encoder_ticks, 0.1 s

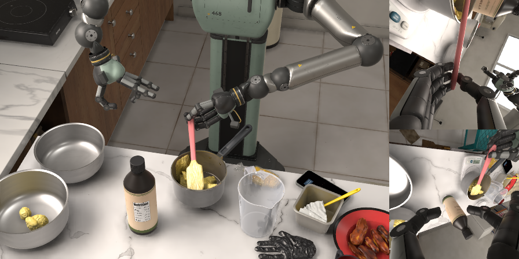R joints 121 36 -113 66 -69 40 30, 688 -232 269, 19 43 -88, -18 90 40, 45, tips 0 -33 129, 23 102 129, 0 30 131, -23 100 131. L joints 85 45 -101 114 -6 -10 -80, 589 -56 163, 45 -83 -33, 40 -14 91, 3, tips 0 10 144, 23 -9 146, 0 -10 147, -23 -4 145. Torso joints 722. Camera 1923 233 1354, -73 -15 -67, -20 98 0
3421,2461,758,2802,1260,2506,2395,45,0,-33,129,23,102,129,0,30,131,-23,100,131,3013,2555,901,3348,1978,1929,1138,3,0,10,144,23,-9,146,0,-10,147,-23,-4,145,722

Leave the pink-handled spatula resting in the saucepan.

3421,2461,758,2802,1260,2506,2395,45,0,-33,129,23,102,129,0,30,131,-23,103,129,3007,2554,900,3344,1982,1929,1138,0,0,-14,131,23,9,137,0,11,137,-23,4,142,722
